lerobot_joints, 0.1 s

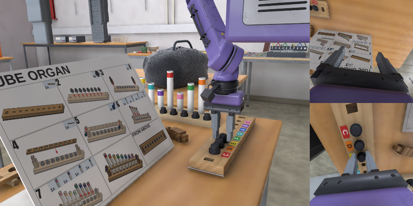R joints 97 1 41 130 45 58 26, 198 -56 49, 0 -3 -100, 100 7 -1, 28. L joints 153 106 45 144 -27 -145 103, 301 330 327, 0 0 -100, 0 100 0, 94. Torso joints 817. Base. Camera -26 603 330, 54 -80 -27, -83 -55 -2
{"right_j1.pos": 97.5, "right_j2.pos": 1.3, "right_j3.pos": 40.7, "right_j4.pos": 130.4, "right_j5.pos": 45.3, "right_j6.pos": 58.4, "right_j7.pos": 26.5, "right_grip.pos": 29, "left_j1.pos": 153.3, "left_j2.pos": 105.6, "left_j3.pos": 44.7, "left_j4.pos": 143.7, "left_j5.pos": -26.7, "left_j6.pos": -144.9, "left_j7.pos": 103.2, "left_grip.pos": 100, "t1.pos": 817.2, "forward.pos": 0.0, "left.pos": 0.0, "turn_left.pos": 0.0}

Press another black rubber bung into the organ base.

{"right_j1.pos": 97.6, "right_j2.pos": 1.3, "right_j3.pos": 40.8, "right_j4.pos": 130.4, "right_j5.pos": 45.4, "right_j6.pos": 58.4, "right_j7.pos": 26.4, "right_grip.pos": 36, "left_j1.pos": 153.3, "left_j2.pos": 105.6, "left_j3.pos": 44.7, "left_j4.pos": 143.8, "left_j5.pos": -26.8, "left_j6.pos": -144.9, "left_j7.pos": 103.2, "left_grip.pos": 100, "t1.pos": 817.2, "forward.pos": 0.0, "left.pos": 0.0, "turn_left.pos": 0.0}
